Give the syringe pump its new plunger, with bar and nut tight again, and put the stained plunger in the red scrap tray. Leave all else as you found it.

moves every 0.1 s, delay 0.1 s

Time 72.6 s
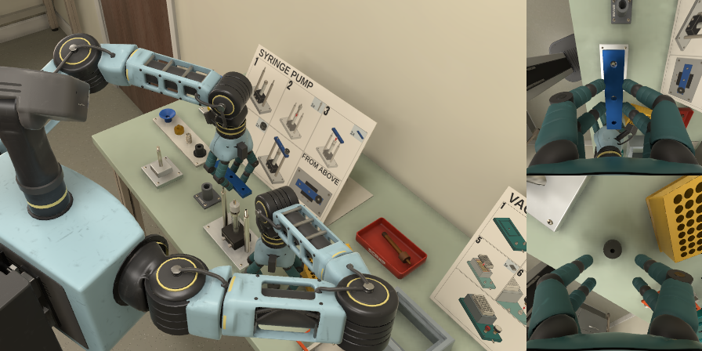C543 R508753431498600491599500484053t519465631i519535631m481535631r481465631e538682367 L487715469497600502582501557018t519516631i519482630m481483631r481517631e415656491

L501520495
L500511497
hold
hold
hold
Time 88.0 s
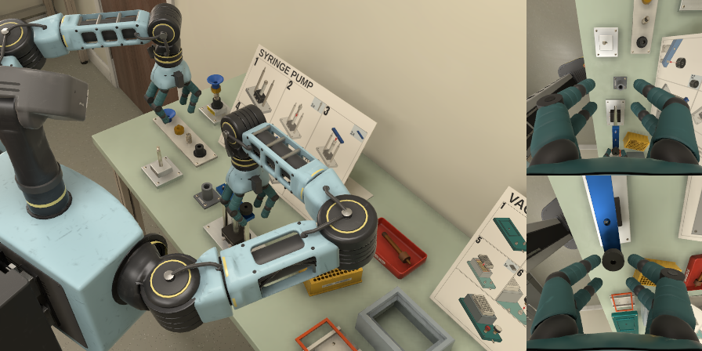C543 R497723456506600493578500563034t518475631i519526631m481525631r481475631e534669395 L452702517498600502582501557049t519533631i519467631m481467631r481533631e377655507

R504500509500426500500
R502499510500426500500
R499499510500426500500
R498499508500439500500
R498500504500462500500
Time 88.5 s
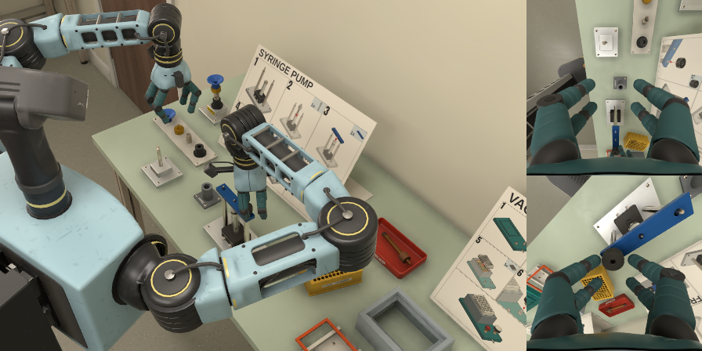C543 R498723461508600502479500598034t518475631i519526631m481525631r481475631e534670395 L452702517498600502582501557049t519533631i519467631m481467631r481533631e377655507

hold
hold
hold
hold
R500499499500501499500t500505500i500495500m500495500r500504500
R500499499500503499500
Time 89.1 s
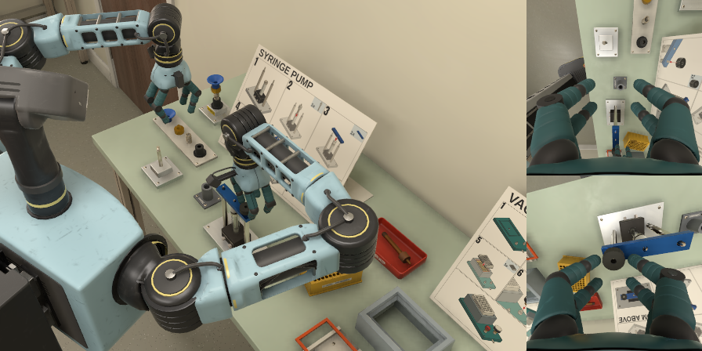C543 R498723461508600504457500591034t518475631i519525631m481525631r481475631e535671395 L452702517498600502582501557049t519533631i519467631m481467631r481533631e377655507

R500499498500505500500t500505500i500495500m500495500r500504500
R499499498500508500500t500502500i500495500m500495500r500504500
R500499497500514500500t500499500i500495500r500504500
R500500496500522500500i500499500r500504500
R500500493500537500500t500505499i500494498m500495499r500504499e499496501
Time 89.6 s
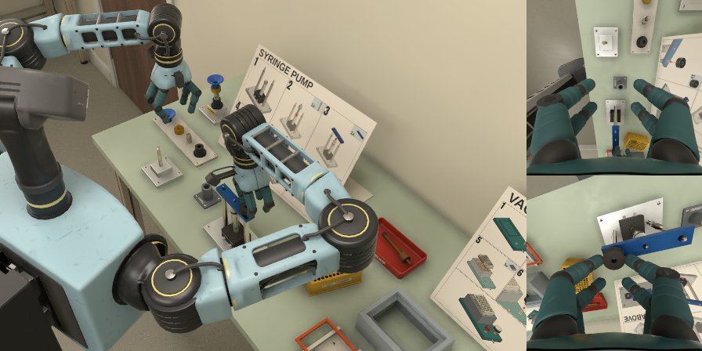C543 R498723461509600502469500595025t518478631i519520632m481518631r481481631e534671395 L452702517498600502582501557049t519533631i519467631m481467631r481533631e377655507

R499500491500551500500t500512496i500484493m500486494r500513495e499495501
R498499489501563500500t500518494i500475489m500478490r500521491
R496499489501569500500t500517493i500475488m500480490r500519491
R494499490500572500500t501518493i500474488
R492499491500573500500m500489494e499496501
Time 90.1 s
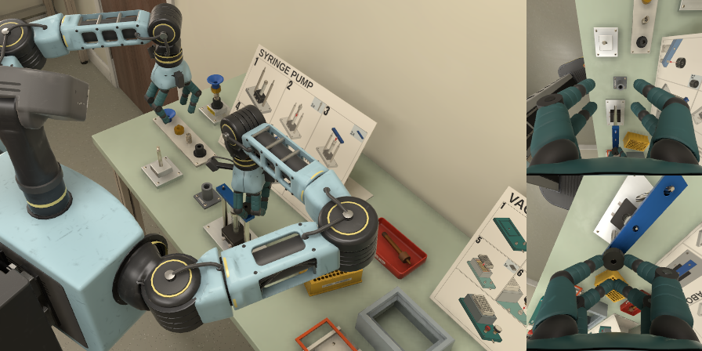C543 R498723457508600496549500587020t518481630i519518631m481505626r481493627e534669395 L452702517498600502582501557049t519533631i519467631m481467631r481533631e377655507

R490499493500573500500t500517494r500511495
R489499495500573499500i500475489m500490495
R489499498500573500500
R488499500500573500500
R489499502501573500500t501515495i500477490m500491496r500509496e499496500
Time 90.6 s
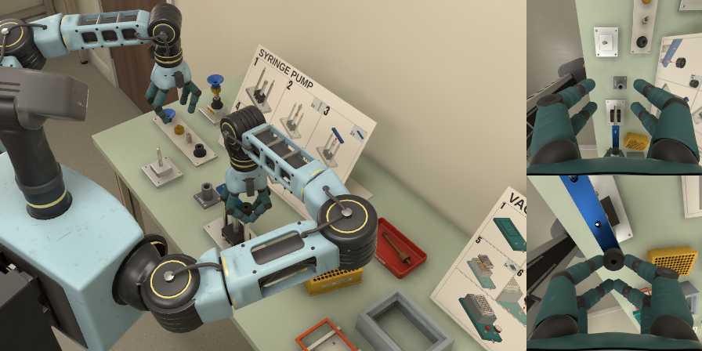C543 R494723455500600491600500498020t518481630i519518631m481505626r481493627e534668395 L452702517498600502582501557049t519533631i519467631m481467631r481533631e377655507

R490499504501573500500m500492496r500508496e499494499
R491499507501573500500t501514495i500478491r500507496e499494499
R493499508500574500500i500479492m500493497r500506497e499495500
R495499510500574500500t500513495i500480492m500494497e499495500
R498499510500573500500t500512496i500480492r500505497e499495500
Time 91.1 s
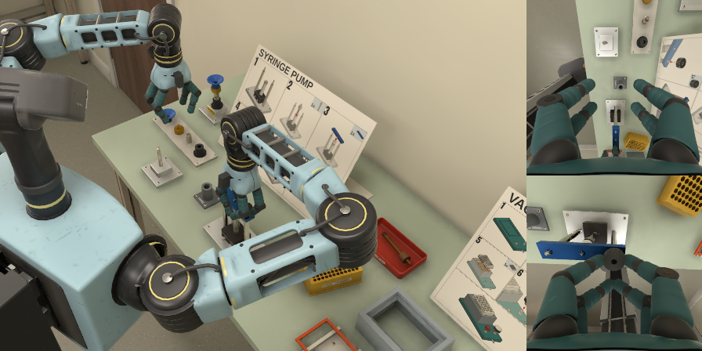C543 R489723457492600496544500410021t519481631i519518631m481505627r481493627e534666394 L452702517498600502582501557049t519533631i519467631m481467631r481533631e377655507

R500499510501573499500i500481492m500495498r500505498e499494499
R502499510501573499500e499493499
R505499509501573499500e498492500
R507499508501573500500e498492500
R508499506501573500500e498492500
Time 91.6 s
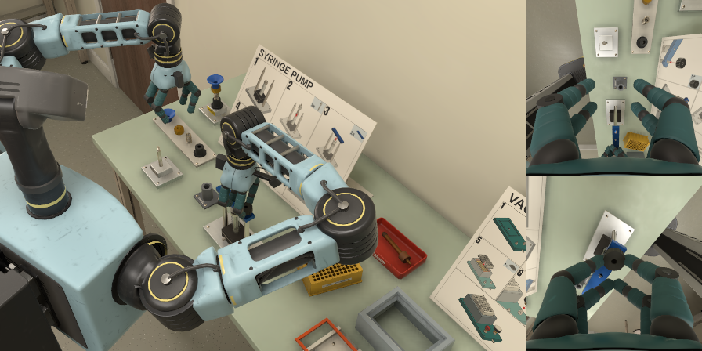C543 R490723462493600505441500419021t518482631i519519631m481505627r481493627e533663394 L452702517498600502582501557049t519533631i519467631m481467631r481533631e377655507

R509499504500573500500t500510497i500482493m500496498r500504498e498492500
R510499502500573500500m500497498e497492501
R511499500500573499500i500483494r500503499e498492500
R511499497500573499500t500510497m500497499e497491501
R509499495500569499500
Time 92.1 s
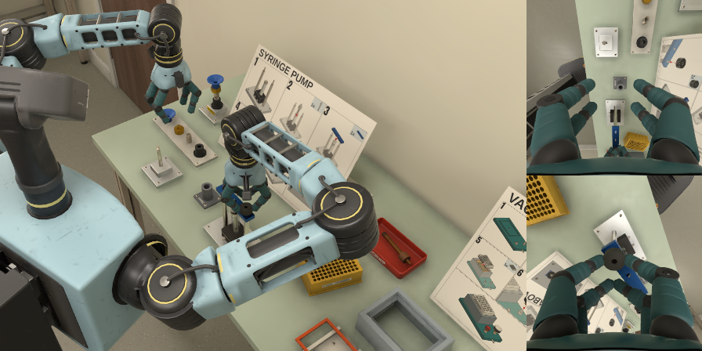C543 R495723464502600508401500515021t518482631i519519631m481505627r481493627e532659394 L452702517498600502582501557049t519533631i519467631m481467631r481533631e377655507

R506499496500549500500t500509497m500498499r500502499
R503499497500526500500i500484494
Ri500485495m500499499r500501499
Rt500508498
Rt500506499i500489497m500503501r500497501
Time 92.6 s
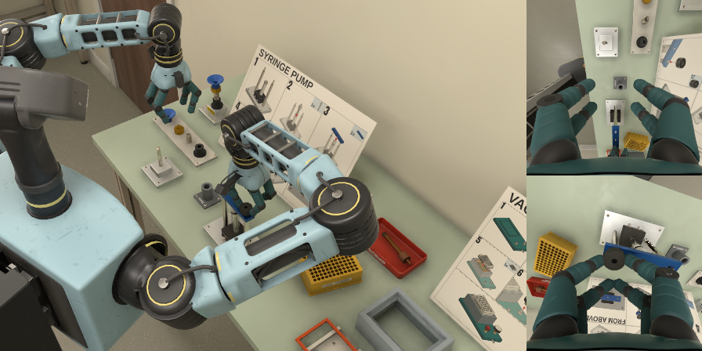C543 R497723463506600506424500565021t518481631i519519631m481506627r481492627e532658394 L452702517498600502582501557049t519533631i519467631m481467631r481533631e377655507

Rt500504499i500492498m500505502r500495502
Rm500505502r500495502
R499500499501497500500t500502499i500495498m500501500r500499500
R498500500501491500500t500501500i500499500m500497499r500503499
R496499501501477500500t500498500i500502500m500499499r500501499
